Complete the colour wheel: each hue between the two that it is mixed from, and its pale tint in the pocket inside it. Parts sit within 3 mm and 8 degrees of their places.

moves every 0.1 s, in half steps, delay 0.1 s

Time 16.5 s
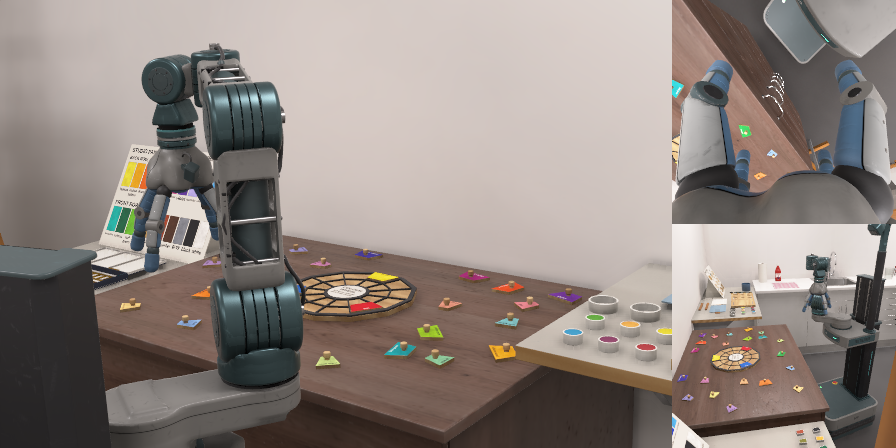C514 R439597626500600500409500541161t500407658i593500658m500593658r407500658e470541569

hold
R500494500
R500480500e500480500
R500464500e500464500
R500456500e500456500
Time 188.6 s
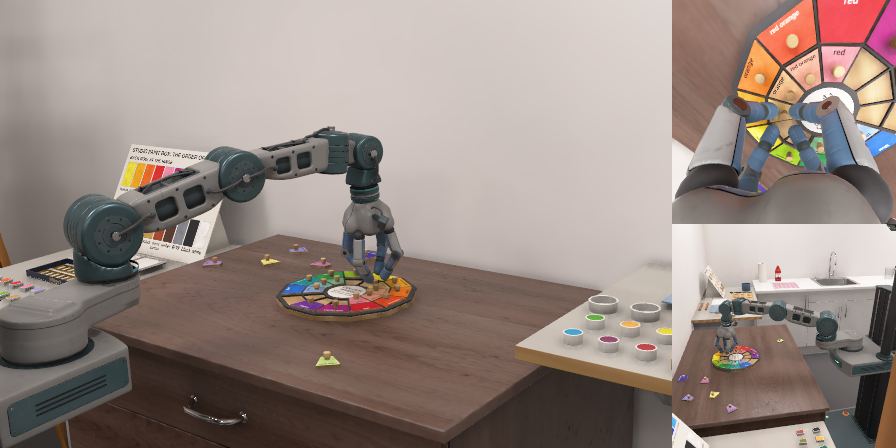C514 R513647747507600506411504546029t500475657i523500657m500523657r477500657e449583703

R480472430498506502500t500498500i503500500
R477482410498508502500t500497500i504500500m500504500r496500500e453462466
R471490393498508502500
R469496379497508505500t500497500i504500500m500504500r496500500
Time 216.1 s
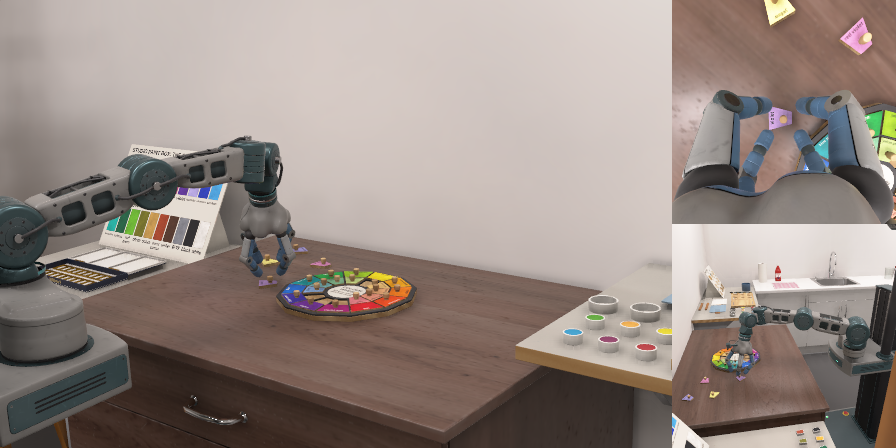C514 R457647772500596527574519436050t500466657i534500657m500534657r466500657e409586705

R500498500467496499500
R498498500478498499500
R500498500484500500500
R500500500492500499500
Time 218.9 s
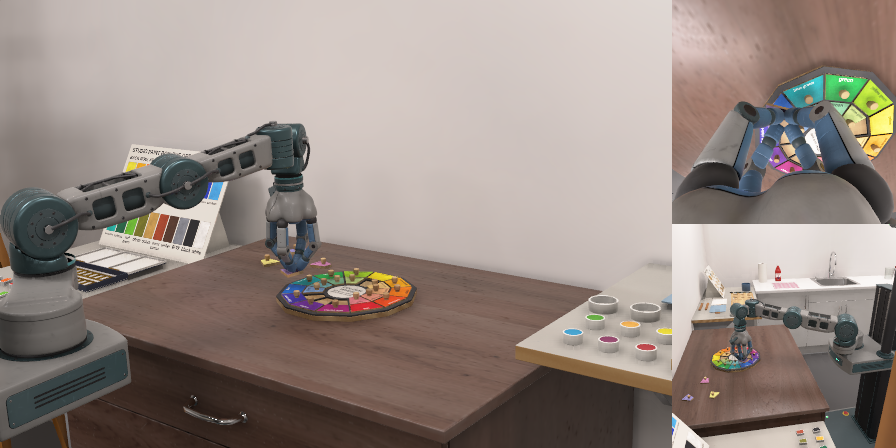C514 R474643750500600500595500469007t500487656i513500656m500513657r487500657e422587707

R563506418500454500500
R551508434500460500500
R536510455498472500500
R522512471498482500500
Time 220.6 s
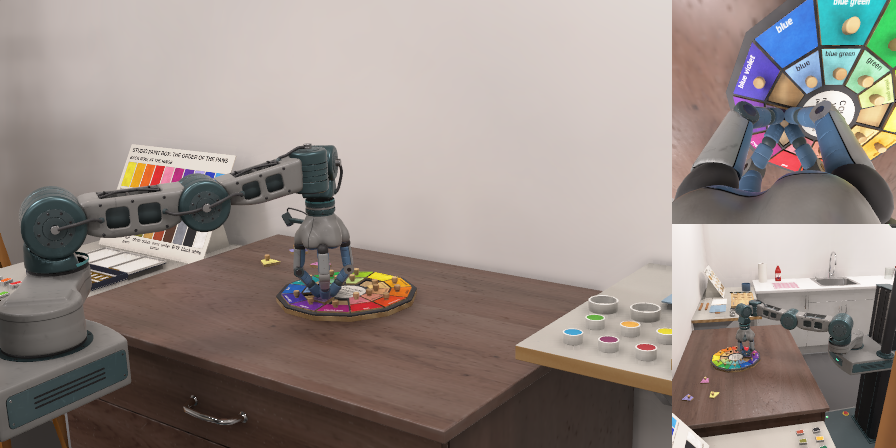C514 R488651731500600499600500505009t500486657i514500657m500515657r486500657e435595695

R498480500t500489500i510500500m500510500r490500500
R499466504502500500500t500493500i507500500m500506500r493500500
R500460516506508499500t500493501i506500501m500506501r493500501
R498462531508518497500t500496501i505500501m500505501r495500501
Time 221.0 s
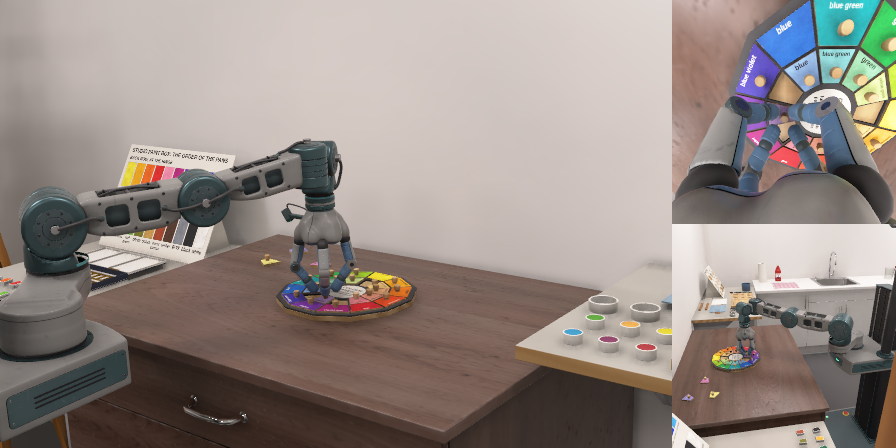C514 R488648732500600500600500505026t500477657i522500657m500522657r478500657e434592695

R497468551513530494500
R496478571519542491500t500497500i504500500m500504500r496500500
R494488588525552490500
R492496604531560492500t500497500i503500500m500503500r497500500e445518528
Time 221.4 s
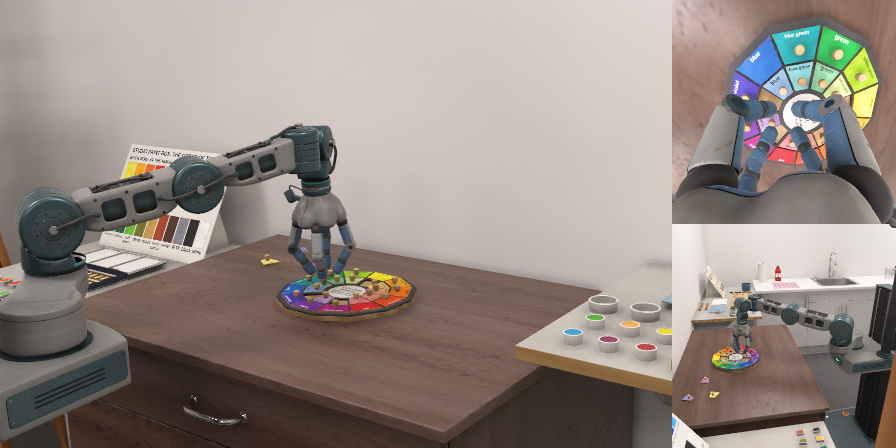C514 R488641742505600509599497484035t500473658i527500658m500527658r473500658e431587698

R492498616538566495500m500502500e438498531
R495498620540568496500t500497500i503500500m500503500r497500500e440484533
R497498622542568498500e450496535
R495502624545566502500e463514536
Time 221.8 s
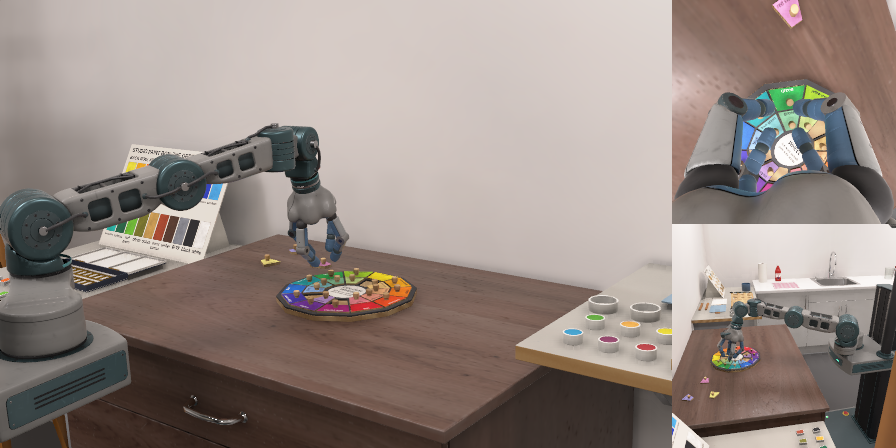C514 R486640766516595528581503442041t500470658i530500658m500530658r470500658e421586705

R493500620545560506500e468520533
R491504608544554508500
R496508589539544507500
R498514571533534505500
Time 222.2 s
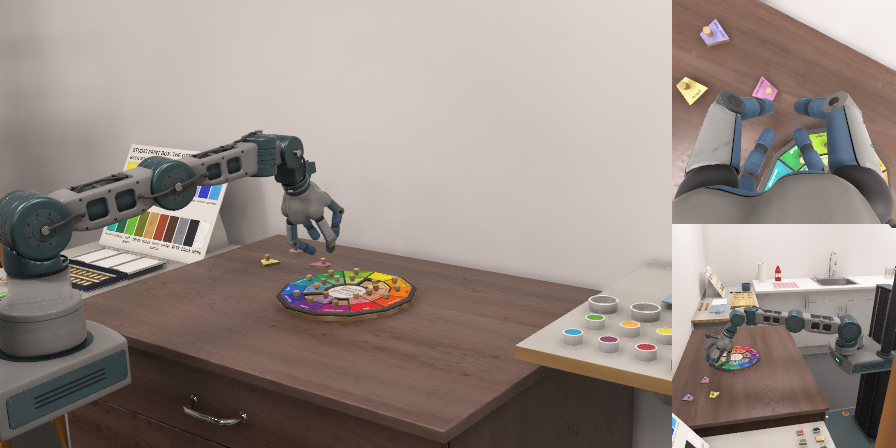C514 R486640790528585545549528417044t500469658i531500657m500531658r469500658e415589712

R499520551523524505500
R501522532515516504500
R502516514508508501500
hold
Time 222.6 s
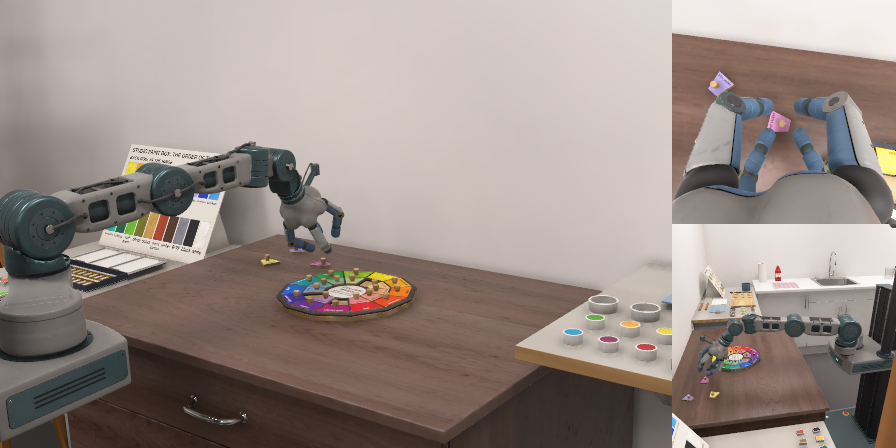C514 R485644802534578553531544416044t500469658i531500657m500531658r469500658e413593716

R500500500
hold
hold
R505516507t500502499i497500499m500496499r504500499
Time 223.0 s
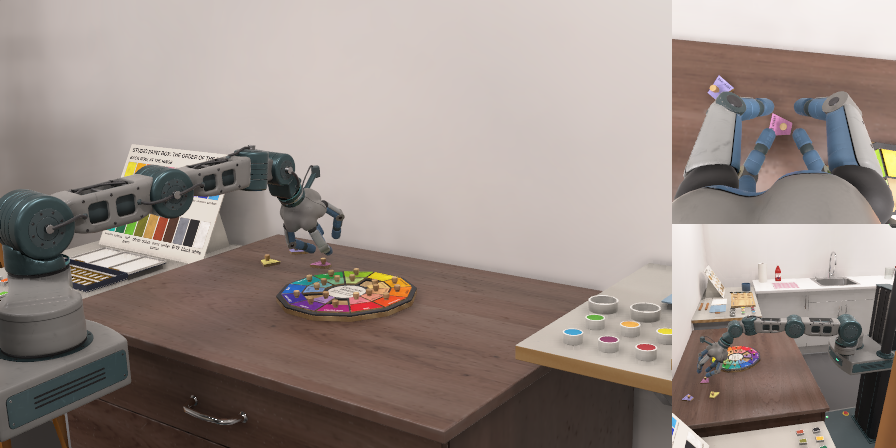C514 R486644803535577554530545416044t500469658i531500657m500531658r469500658e413593716

R508532515t500505498i492500497m500491497r509500497
R508536515t500501500i499500500m500498500r501500500
R503526508t500502500i496500499m500496499r504500499
R498514500t500502501i499500501m500499501r501500501
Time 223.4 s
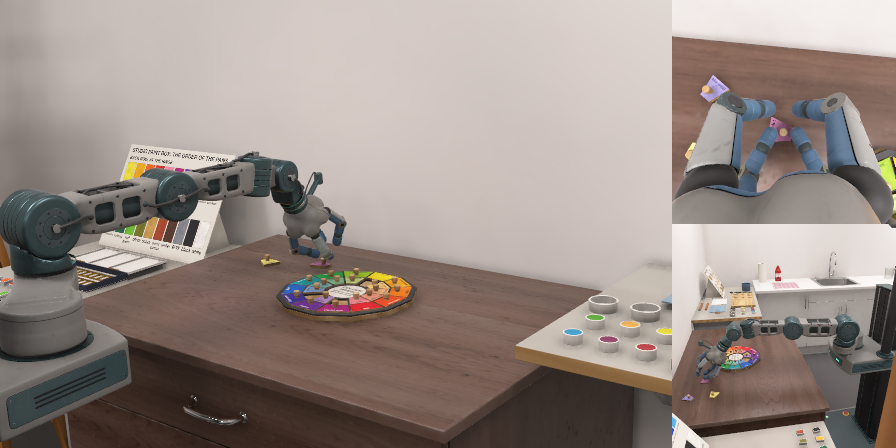C514 R487650805535577554530545416035t500472656i527500656m500526656r474500656e415596718

R497510496t500509501i492500501m500492501r508500501e497512496
R497506496t500511500i491500501m500490501r509500501
Rt500511500i490500501r509500501
Rt500501498i498500498m500497498r503500498
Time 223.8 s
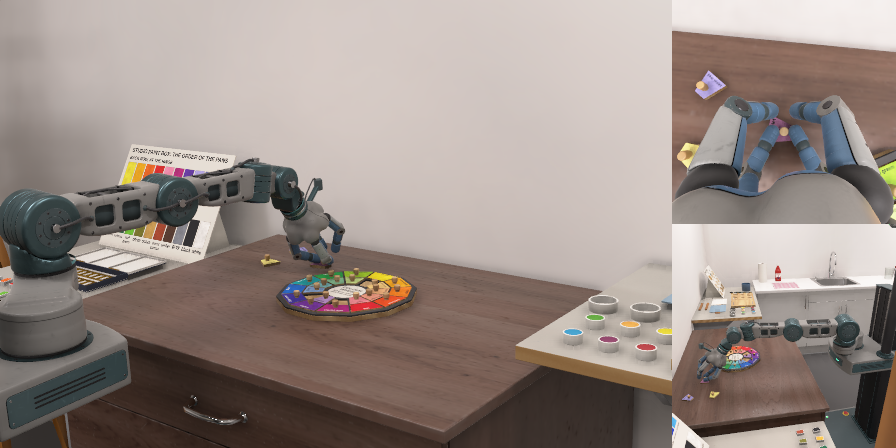C514 R486652805535577554530545416023t500479658i522500657m500521658r479500657e414598717

Rt500501497i496500496m500494495r507500495
R500500498t500503496i492500494m500489492r512500492
Rm500488494
R497490496t500503499m500489495
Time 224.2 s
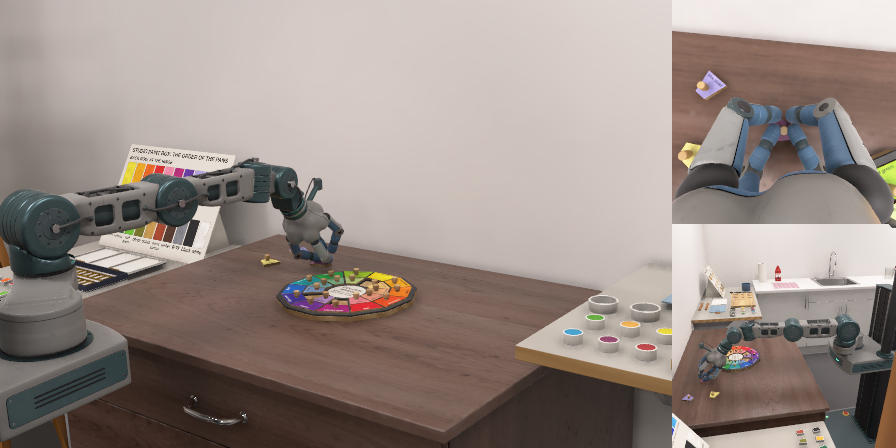C514 R486652805535577554530545416016t500484654i515500654m500519656r481500656e414598717

R495478495500498500500i498500499r510500495
R483464482500488500500
R467460466500476500500
R442462444500458500500
